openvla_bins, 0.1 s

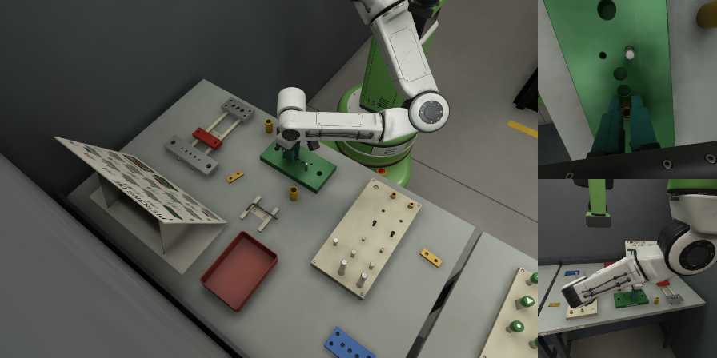R 74 -76 1167, 6 53 85, -61 69 -38, 13. Base. Camera 993, -6 -53 -85

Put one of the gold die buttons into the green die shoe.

128 128 128 128 127 128 76 128 128 128
